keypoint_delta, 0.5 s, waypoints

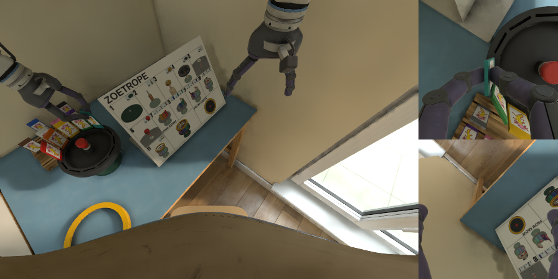R 119 284 301, 0 100 0, -100 0 0, 126, tips 0 -74 146, 0 74 147. L -391 409 331, 35 93 7, -10 12 -99, 0, tips 0 8 145, 0 -8 146. Base. Camera 1327, 0 86 50, 100 0 0

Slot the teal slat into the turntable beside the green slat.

R500500500i500500500 L501512500t500489495i500516492 B500500500
